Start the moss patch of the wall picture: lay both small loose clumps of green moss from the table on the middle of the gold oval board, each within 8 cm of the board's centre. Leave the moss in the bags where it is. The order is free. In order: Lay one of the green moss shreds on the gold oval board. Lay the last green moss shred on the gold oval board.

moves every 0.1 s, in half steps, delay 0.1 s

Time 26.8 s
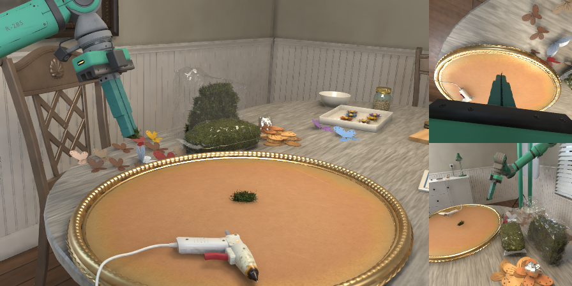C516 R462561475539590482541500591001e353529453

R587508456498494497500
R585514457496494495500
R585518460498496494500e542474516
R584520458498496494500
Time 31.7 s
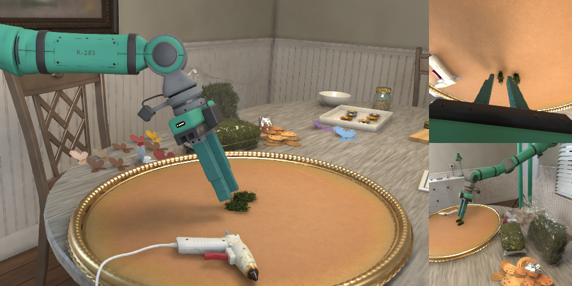C516 R507579452546587484532501595034e377517467

R459442518
R454440522e462502458
R448438524
R443440524
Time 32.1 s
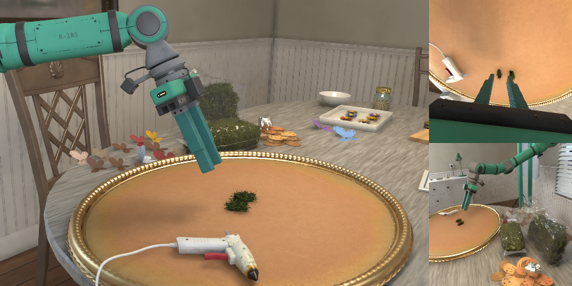C516 R497566456547587483532501595034e369518458

R444444529
R446446527
R449450525e475496476
R452454523
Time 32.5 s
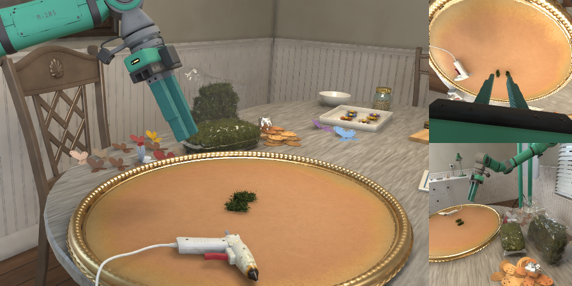C516 R485553461547587484532501595034e362519453

R457460522
R464468519
R472474516
R480482510
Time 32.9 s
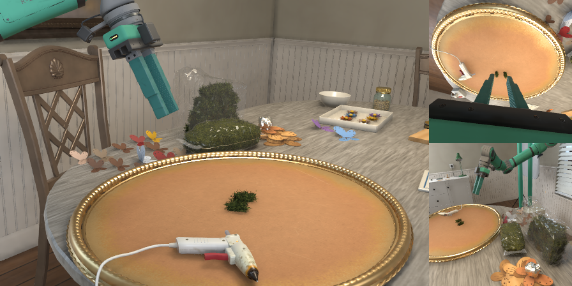C516 R476545466546587484532501595034e358520450

R488490504
R495494504
hold
hold
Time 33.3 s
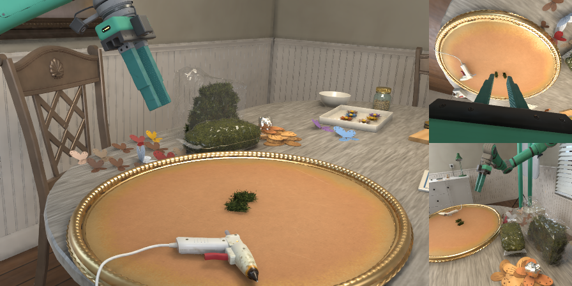C516 R474543467546587484532501595034e358519450

hold
hold
hold
hold
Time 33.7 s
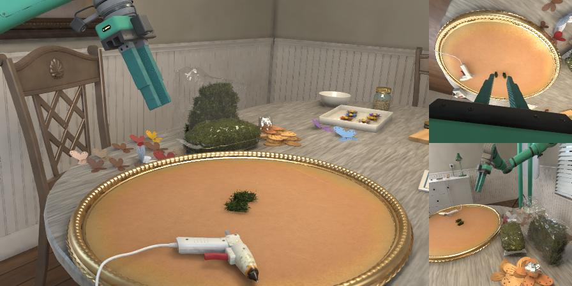C516 R474543467546587484532501595034e358519450

hold
hold
hold
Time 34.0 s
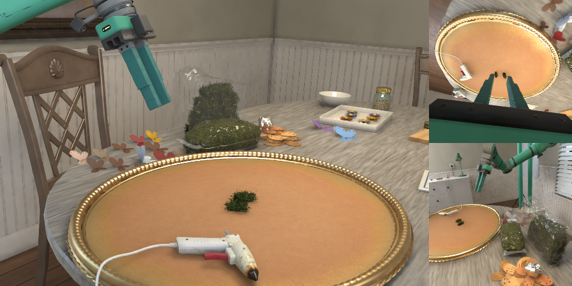C516 R474543467546587484532501595034e358519450

hold
R500500500
done
